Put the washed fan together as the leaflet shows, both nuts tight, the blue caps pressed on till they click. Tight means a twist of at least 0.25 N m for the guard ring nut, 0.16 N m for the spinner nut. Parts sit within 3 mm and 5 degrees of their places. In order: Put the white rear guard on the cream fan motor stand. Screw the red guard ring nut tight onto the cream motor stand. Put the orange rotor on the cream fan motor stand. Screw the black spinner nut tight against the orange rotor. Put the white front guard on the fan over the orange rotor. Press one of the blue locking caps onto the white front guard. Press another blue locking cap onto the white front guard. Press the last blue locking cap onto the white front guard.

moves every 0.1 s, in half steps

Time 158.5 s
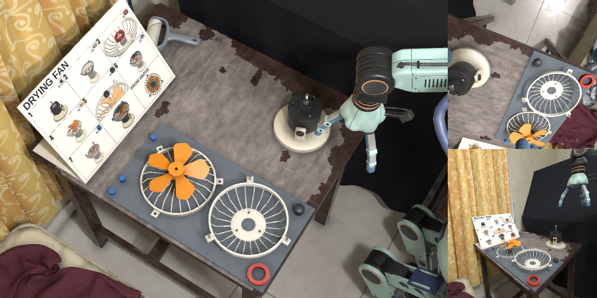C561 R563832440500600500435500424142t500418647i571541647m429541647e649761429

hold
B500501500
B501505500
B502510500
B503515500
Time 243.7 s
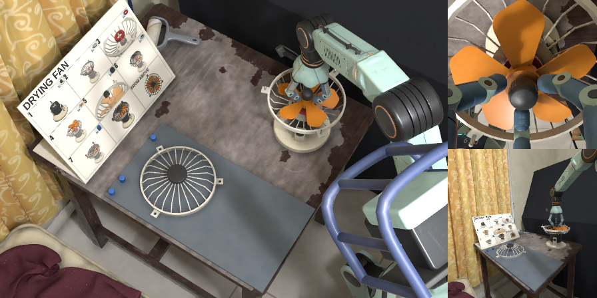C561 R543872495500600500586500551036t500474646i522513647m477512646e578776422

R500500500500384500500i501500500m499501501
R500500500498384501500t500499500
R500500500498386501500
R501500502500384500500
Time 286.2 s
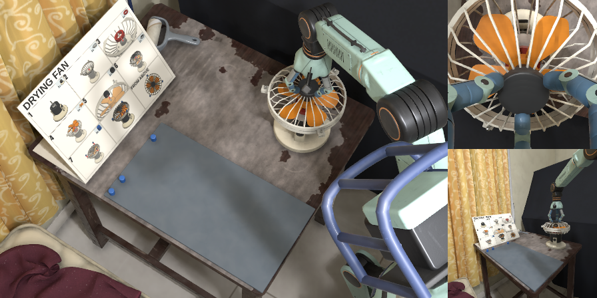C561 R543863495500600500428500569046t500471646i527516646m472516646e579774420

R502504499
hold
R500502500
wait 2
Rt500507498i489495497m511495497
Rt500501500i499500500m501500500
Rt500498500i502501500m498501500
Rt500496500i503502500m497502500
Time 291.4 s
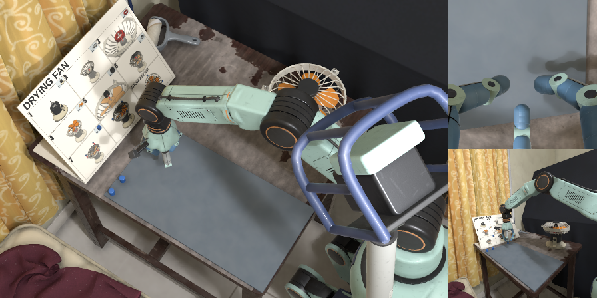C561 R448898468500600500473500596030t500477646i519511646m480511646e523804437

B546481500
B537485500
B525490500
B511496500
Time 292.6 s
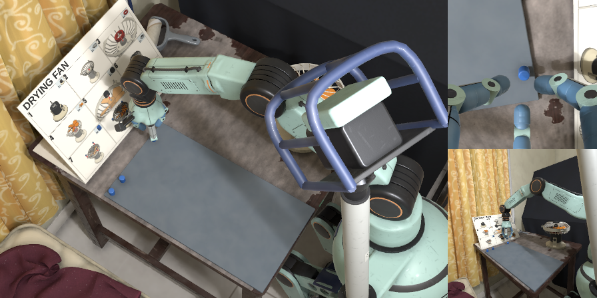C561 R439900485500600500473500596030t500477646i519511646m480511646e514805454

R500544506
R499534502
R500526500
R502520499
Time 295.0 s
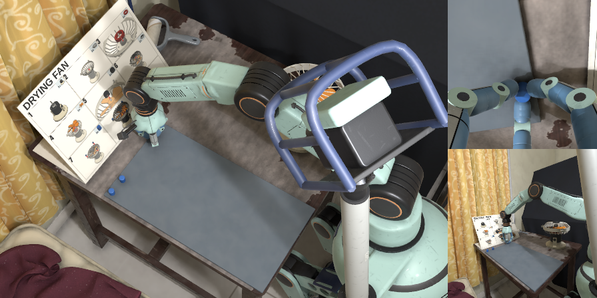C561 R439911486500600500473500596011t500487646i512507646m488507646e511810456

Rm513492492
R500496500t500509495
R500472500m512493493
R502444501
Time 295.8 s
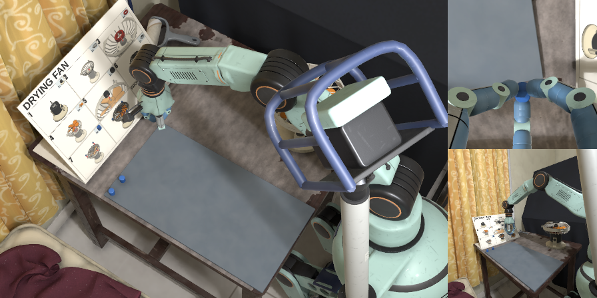C561 R447888488499600500473499596011t500487646i512506646m488507646e520797454

R581442517
R588450519
R590454518
R592456518
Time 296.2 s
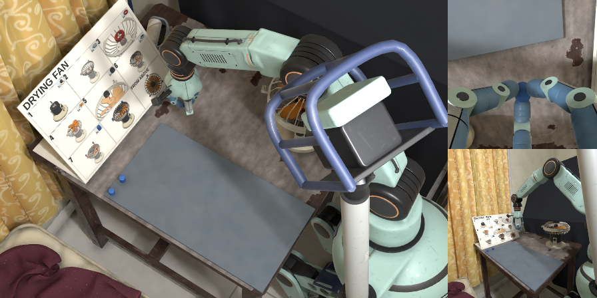C561 R466877492499600500473499596011t500487646i512506646m488507646e535782452

R593458520
R589460521
R591458520
R593458522
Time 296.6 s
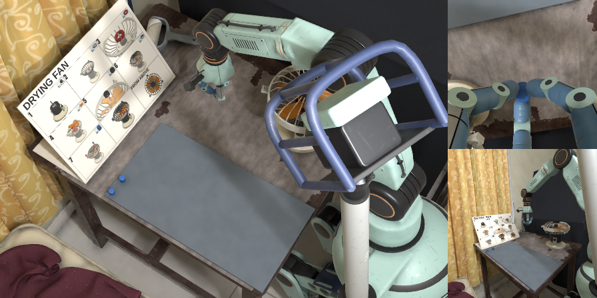C561 R487868496499600500473499596011t500487646i512506646m488507646e549773448

R595464521
R595474521
R595486521
R586498520
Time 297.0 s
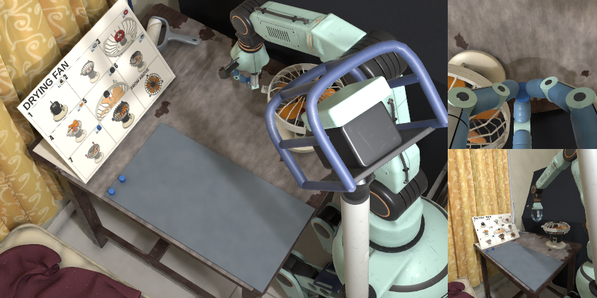C561 R508863501499600500473499596011t500487646i512506646m488507646e561767442

R564504515i487494493
R541504512
R522502506
R513502503
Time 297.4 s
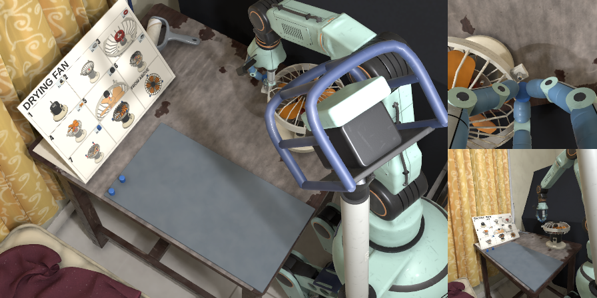C561 R516864503499600500473500596011t500487646i512507646m488507646e565765440

R504500501499500498500
hold
R500500500
hold
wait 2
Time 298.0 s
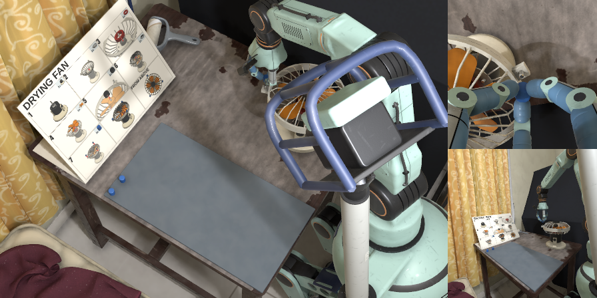C561 R516864503500600500473500596011t500487646i512507646m488507646e565765440

R499510498
R499518498
R499516498
R500510500
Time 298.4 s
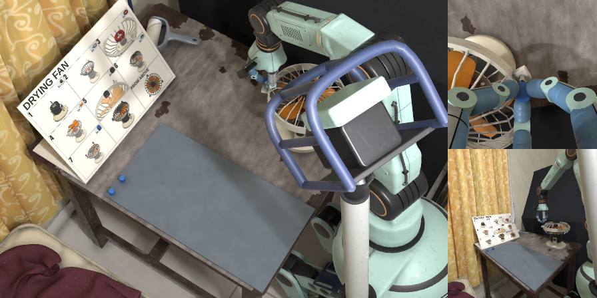C561 R516866502500600500473500596011t500487646i512507646m488507646e564765441

R499506498
R499504498
hold
hold
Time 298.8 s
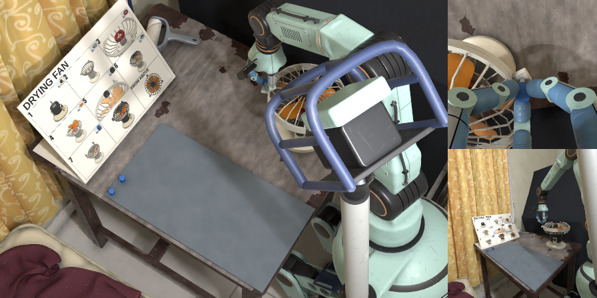C561 R516867502500600500473500596011t500487646i512507646m488507646e564766441

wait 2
R501502498
R501504498
R500506500
R500508500
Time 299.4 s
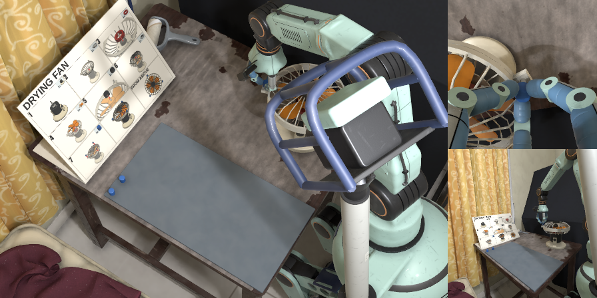C561 R516868502500600500473500596011t500487646i512507646m488507646e564766441

R500506500
R500506500
R501506502
R501508502
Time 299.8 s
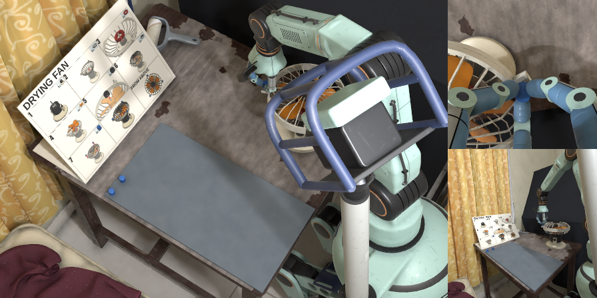C561 R516870502500600500473500596011t500487646i512507646m488507646e564766442

R500508500
R500506500
R500504500
hold
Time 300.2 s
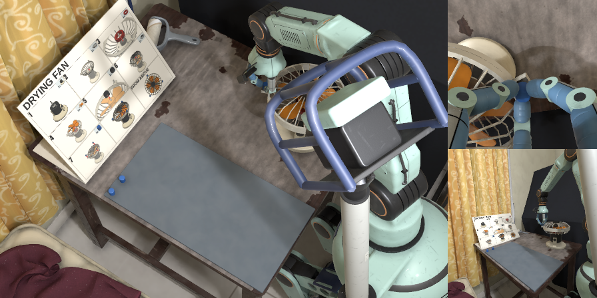C561 R516871502500600500473500596011t500487646i512507646m488507646e563766442

hold
Rt500507497i490496495m509495495
Rt500502499i496499498m503498498
Rt500499500i501501500m499501500
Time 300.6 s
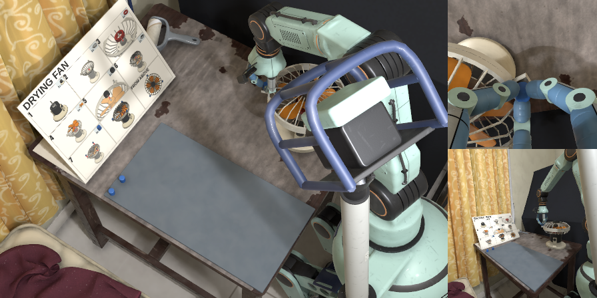C561 R516871502500600500473500596010t500487646i511507646m488506646e563766442

Rt500496500i504502500m496502500
Rt500494500i505502500m495503500
Rt500491501i507504501m493504501
Rt500490501
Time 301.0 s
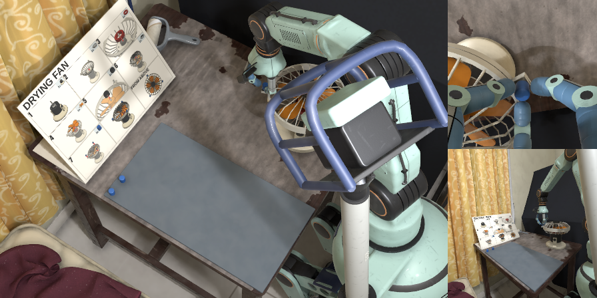C561 R516871502500600500473500596023t500482645i517510646m483510646e563766442

Rt500491502i504502501m495503501
Rt500496501
Ri501501500
Rm498501501
R501500502
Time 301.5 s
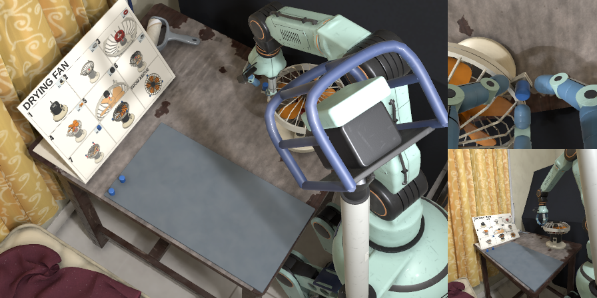C561 R516871502500600500473500596031t500476647i520512647m480512646e563766442

R501498502t500500501
R500492500t500501500
R502484499
R502482499
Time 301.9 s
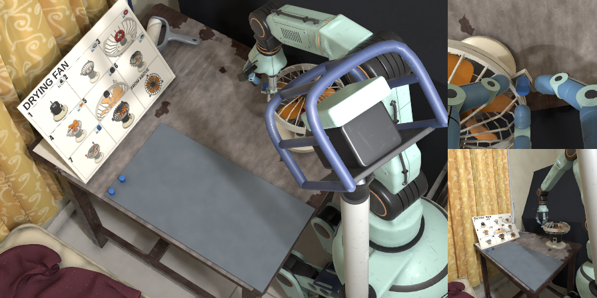C561 R517868502500600500473500596031t500476647i520512647m479512647e564766442

R500482500m501500500
R500488500
R499494498
R500496500
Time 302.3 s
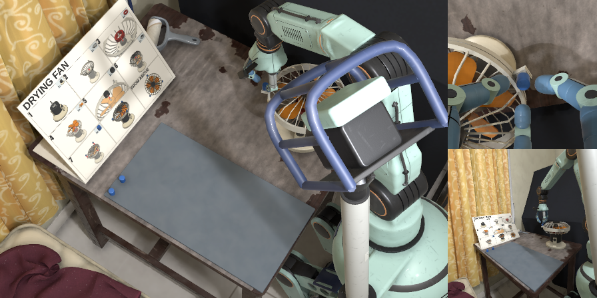C561 R516866502500600500473500596031t500477647i520512647m480512647e565765441

R500498500
hold
Rt500505500i496497500m505497500
hold
Rt500505500i496497500m505497500
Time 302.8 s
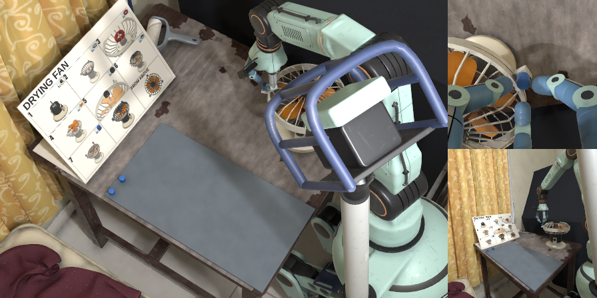C561 R516866502500600500473500596023t500481647i517510647m484510647e565765441

Rt500505500i495497500m505496499
Rt500505500m505497500
Rt500505500i495498500m505497500
Rt500505500i495497500m505497500
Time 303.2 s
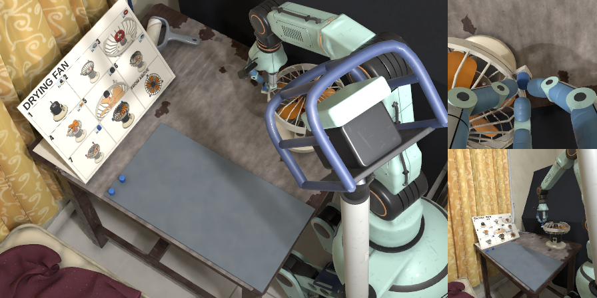C561 R516866502500600500473500596011t500487647i512507647m489506647e565765441

Rt500505500i495497500m505497500
Rt500505500i495497500m505497500
Rt500505500i495497500m505497500
Rt500505500i495497500
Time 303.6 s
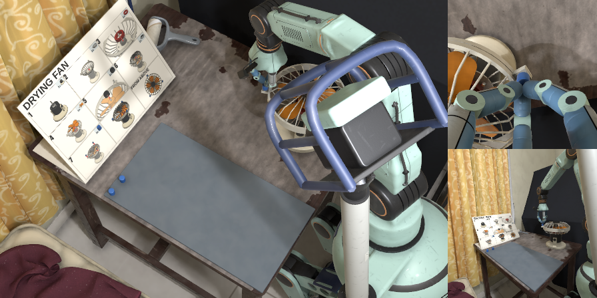C561 R516866502500600500473500596000t500492647i507504648m493504648e565765441

R500506500t500508496i490494494m511494493
R500510500t500518489i477487483m524486482
R500512500t500527481i468481471m533481470
R498512501t500529480i466480468m535480467
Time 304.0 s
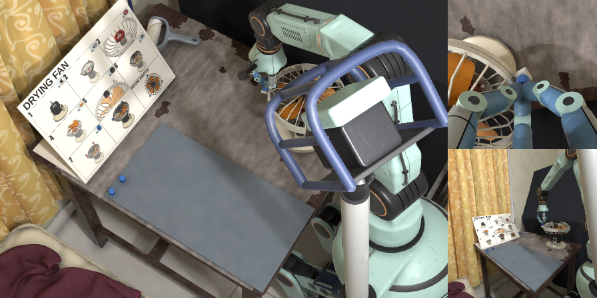C561 R516868502500600500473500596000t500494646i505503647m495503647e564766441

R498512501t500528480m534480467
R500516500
R500514500i468482469
hold
hold
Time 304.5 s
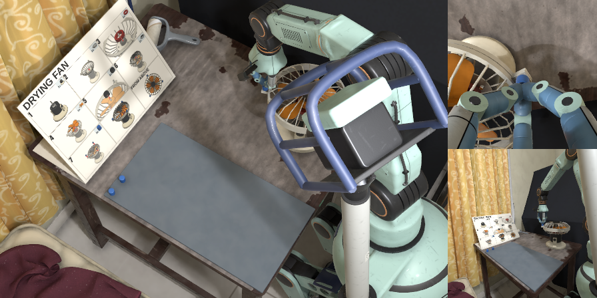C561 R516868502500600500473500596000t500495646i505502646m496503646e564766441

R493486498t500523484i471484474m529483473
R483460492t500508493i486493488m513492488
R454458477t500489499i506504498m492503498
R423476463t500484500i514509500m485508500
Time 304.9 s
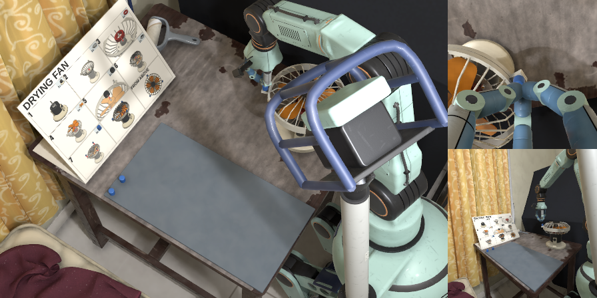C561 R511862500500600500473500596000t500492645i507503645m494503645e564765440

R407500455t500485501
R403512450
R403518450
R406522452m498501500
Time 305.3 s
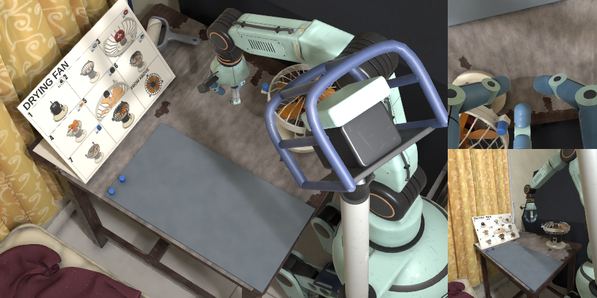C561 R491864489501600500473500596029t500477646i519511647m481511647e556768443

R406526454
R404528454
R407528455
R409528455
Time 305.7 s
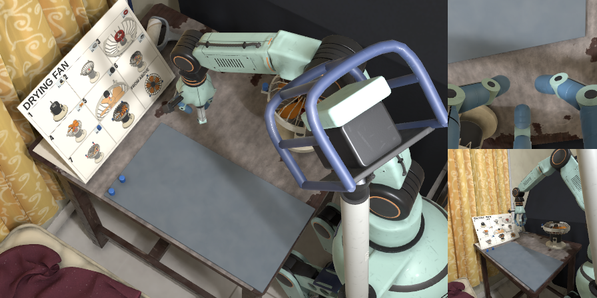C561 R470869479501600500473500596030t500477646i520512647m480512646e543775445

R406528454
R407526455
R409526455
R407526455
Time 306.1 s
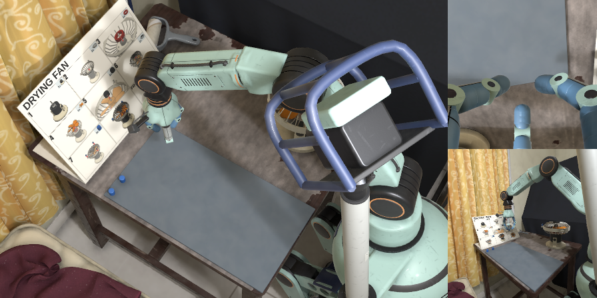C561 R449875468501600500473500596030t500477646i520512647m480512646e528785444

R407526457
R409528457
R411534456
R418544460
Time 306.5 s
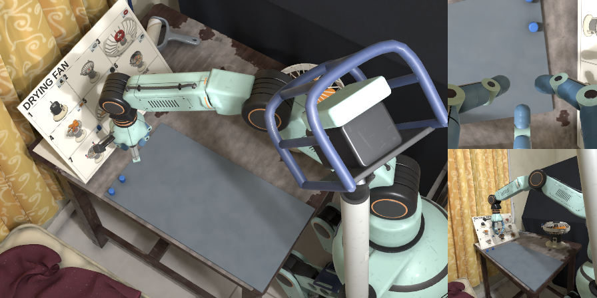C561 R429881458501600500473500596030t500477646i520512647m480512646e512800441

R439562469
R461576480
R483568492
R496554499
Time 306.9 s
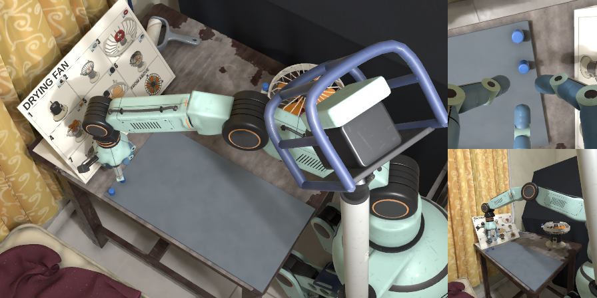C561 R420896453501600500473500596030t500477646i520512647m480512646e503814440

R501528502
R500510500
R500500500
hold
hold
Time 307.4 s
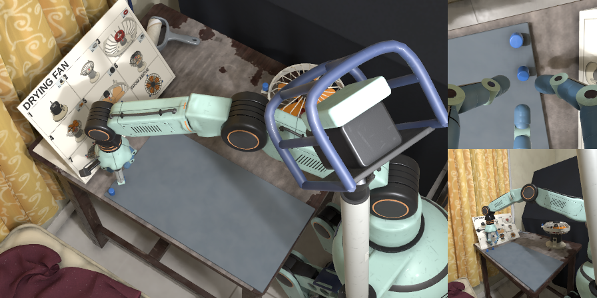C561 R420900454500600500473500596030t500477646i520512647m480512646e503815440

hold
R500518500
R501536502
R501538502
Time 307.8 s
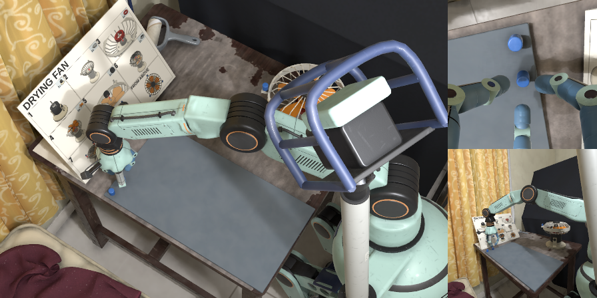C561 R420905454500600500473500596030t500477646i520512647m480512646e502816440

R498530501
R500522500
R502518501
R501512502
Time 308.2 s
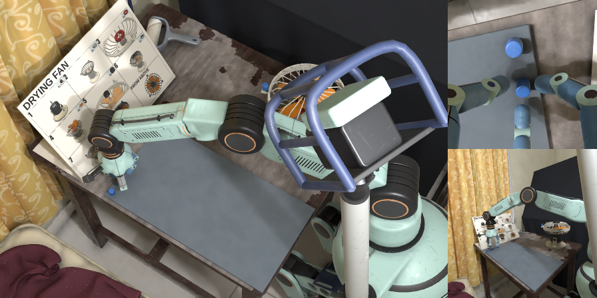C561 R420909454500600500473500596030t500477646i520512647m480512646e501819440

R500510500
R500506500
R500504500
hold
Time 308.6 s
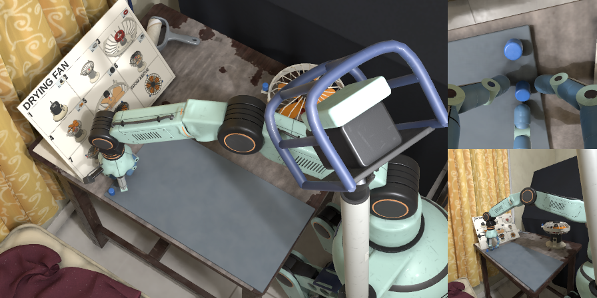C561 R420911454500600500473500596030t500477646i520512647m480512646e501819440

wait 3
Rt500504500i496497500m504498500
hold
Ri496497500m504498500
Rt500504501i495498500m504497500
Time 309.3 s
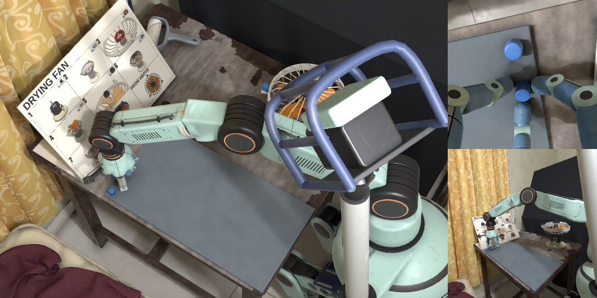C561 R420911454500600500473500596022t500481646i516509647m483510647e501819440

Ri495498500m504497500
Rt500504500i495498500m504497500
Rt500506500i495497500m505498500
Rt500506500i498498500m505498500
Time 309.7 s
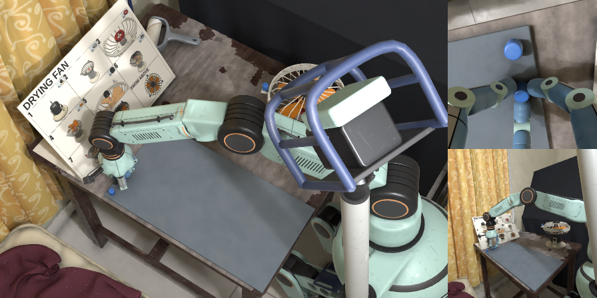C561 R420911454500600500473500596014t500485647i512507647m487507647e501819440

Rt500504498i495497497m505497497
Rt500507495i489494493m510494493
Rt500510493i485491490m514491490
hold
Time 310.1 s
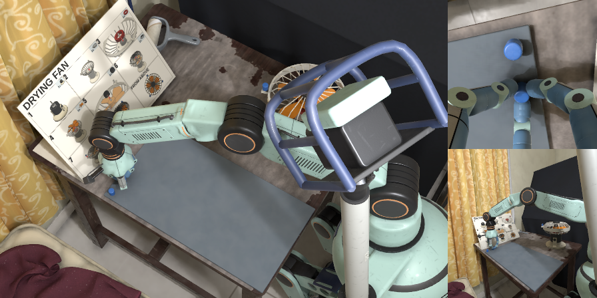C561 R420911454500600500473500596011t500486646i511506646m488507646e501819440

Rt500510495i487493492m513493492
Rm513493493
hold
R500494500
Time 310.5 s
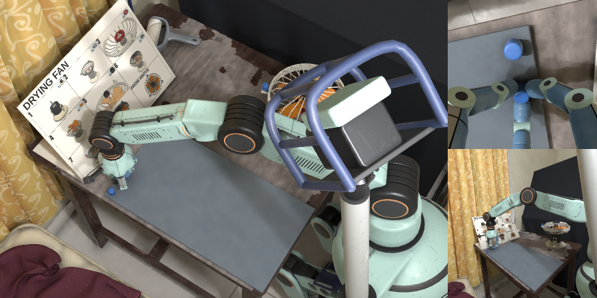C561 R420911454500600500473500596011t500486646i511506646m488506646e501819440

R500470500
R503444503
R516422504
R533412505
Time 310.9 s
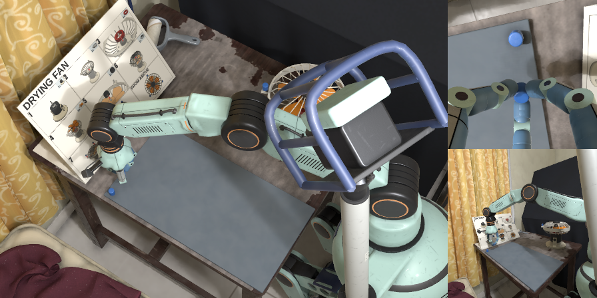C561 R421900454500600500473500596011t500486646i511506646m488506646e504813440

R557422505
R581442507
R596456509
R603462511
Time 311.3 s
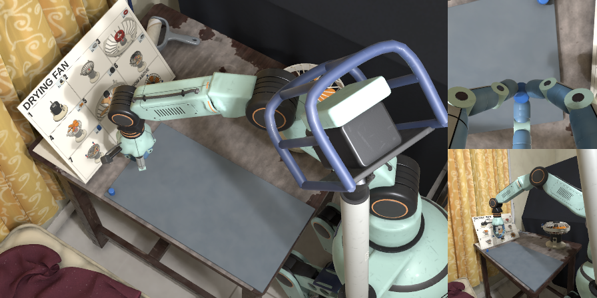C561 R438886456499600500473500596011t500486646i511506646m488506646e518792441

R602468509
R604470508
R602470509
R600468509
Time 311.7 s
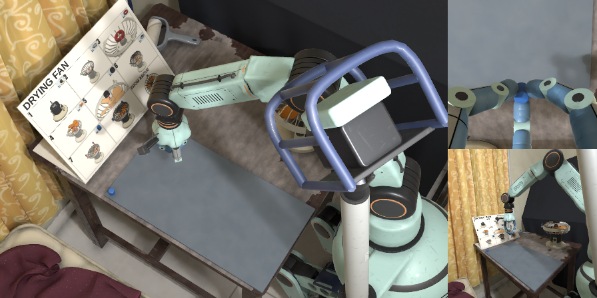C561 R460879458499600500473500596011t500486646i511506646m488506646e537777440

R600470509
R599472512
R601470511
R600468509
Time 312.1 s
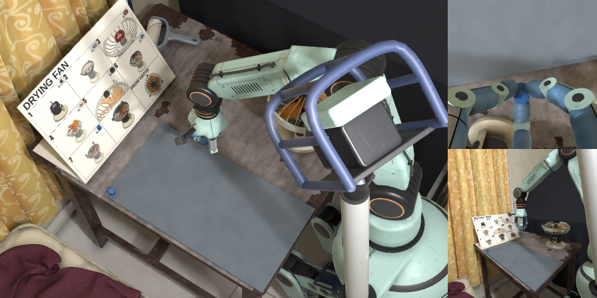C561 R482872461499600500473500596011t500486646i511506646m488506646e556767437

R600466509
R601468511
R601472511
R605474510i487494493m514493492
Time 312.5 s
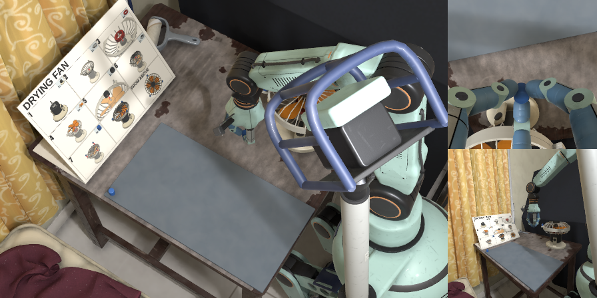C561 R505865463499600500473500596011t500486646i511506646m488506646e575762430

R605478512
R606486514
R605496512
R603502513
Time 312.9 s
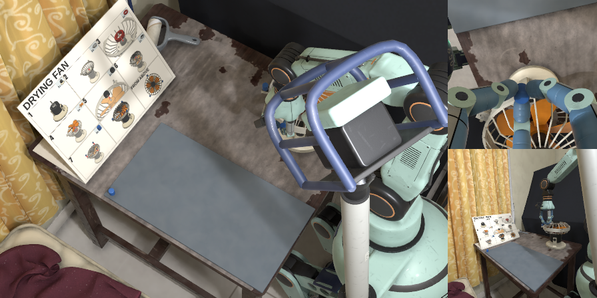C561 R528862465499600500473500596011t500486646i511506646m488506646e590761417

R599506512
R588506509
R570506505
R547504506
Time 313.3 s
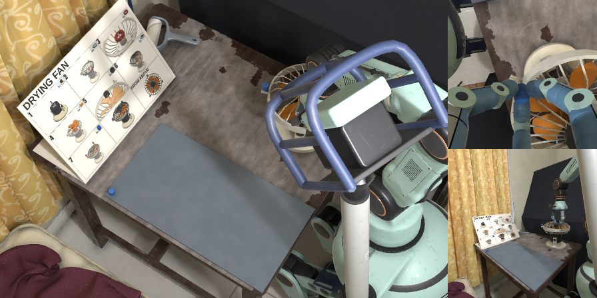C561 R547863467499600500473500596011t500486646i511506646m488506646e592762403

R529502507
R514502506
R505502503
hold
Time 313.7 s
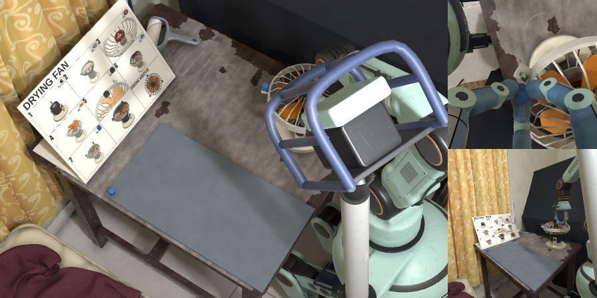C561 R551864468500600500473500596011t500486646i511506646m488506646e591762401

hold
R500510500
R500518500
R498518501
